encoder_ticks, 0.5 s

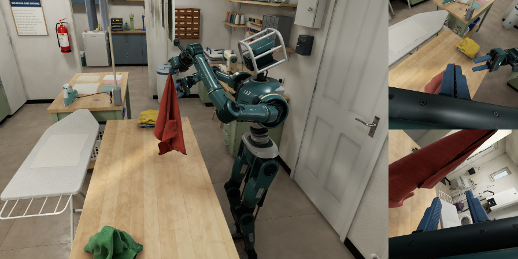R joints 88 74 -85 124 103 -11 -84, 486 -139 1262, 60 79 -13, 32 -8 95, 45. L joints 103 28 -51 80 98 -81 -2, 524 45 1450, 39 -72 -57, -88 -48 0, 2. Torso joints 498. Base. Camera 662 1352 1790, -17 -87 -46, -98 18 2
3053,2889,1084,3462,3225,1921,1089,45,3221,2368,1473,2962,3167,1126,2029,2,498,0,0,2048

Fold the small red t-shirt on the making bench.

2900,2921,1181,3461,3484,1925,1010,45,3221,2368,1473,2963,3167,1126,2029,0,498,0,0,2048
